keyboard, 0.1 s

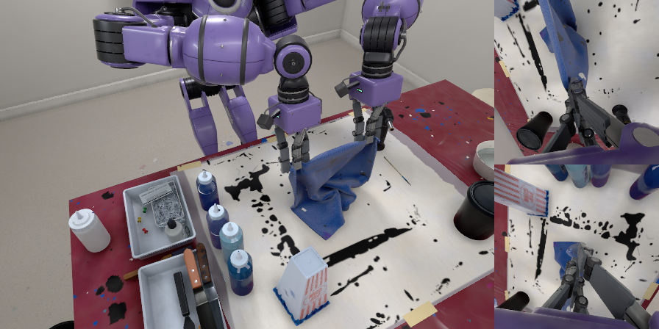R 97 531 510, 9 98 -20, -42 21 88, 0. L 289 532 595, 8 98 -20, -38 21 90, 0. Camera 708, -2 72 69, 100 3 0

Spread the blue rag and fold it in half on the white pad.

R> d7 r15 s16 k3 l1 L> d7 r15 s16 k2 l1
